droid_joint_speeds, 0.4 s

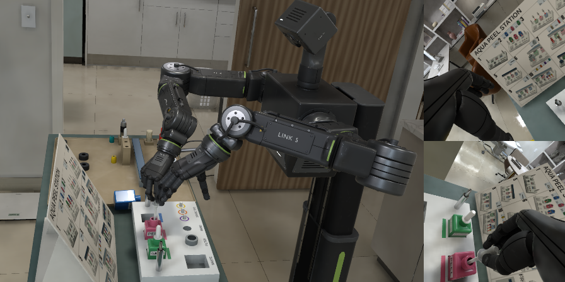R joints 91 14 -96 103 60 -58 50, 471 116 157, 3 -1 -100, 66 75 1, 5, tips 13 28 104, 20 45 106, 5 46 106, -8 35 49, -18 34 45. L joints -4 104 18 123 86 -64 41, 453 344 290, 0 0 -100, -100 0 0, 81, tips 13 10 103, 18 -89 104, 3 -90 105, -11 -90 102, -24 -88 86. Torso joints 780. Base. Camera 676 1289 836, -25 -89 -39, -97 23 11

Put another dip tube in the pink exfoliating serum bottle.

[-0.16, -0.02, -0.12, -0.08, -0.18, 0.13, 0.05, 1.00, 0.000, 0.000, 0.000, 0.000, 0.000, 0.000, 0.000, 0.000, 0.000, 0.000, 0.000, 0.000, 0.000, 0.000, 0.000, 0.00, -0.01, -0.01, 0.01, -0.02, 0.01, 0.01, 0.00, 0.000, 0.000, 0.000, 0.000, 0.000, 0.000, 0.000, 0.000, 0.000, 0.000, 0.000, 0.000, 0.000, 0.000, 0.000, 0.007, 0.000, 0.000, 0.000]
